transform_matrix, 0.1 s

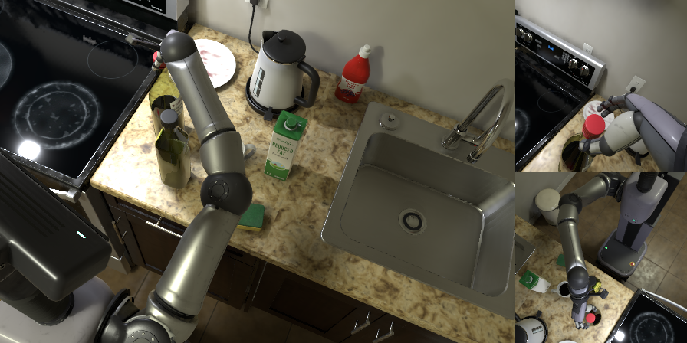R 625 107 1233, -5 45 -89, 100 7 -2, 53, tips 13 7 105, 20 72 105, 5 72 105, -8 34 55. Camera -13 -303 2091, 47 10 -88, 38 -92 9
matrix: -0.052 0.998 -0.047 0.625 0.892 0.068 0.448 0.107 0.450 -0.019 -0.893 1.233; gripper: 0.053; thumb: 0.013 0.007 0.105; index: 0.020 0.072 0.105; middle: 0.005 0.072 0.105; ring: -0.008 0.034 0.055

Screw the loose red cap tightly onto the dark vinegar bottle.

matrix: -0.384 0.900 -0.207 0.629 0.798 0.437 0.414 0.106 0.463 -0.006 -0.886 1.234; gripper: 0.046; thumb: 0.013 0.012 0.105; index: 0.020 0.070 0.105; middle: 0.005 0.069 0.105; ring: -0.009 0.034 0.055
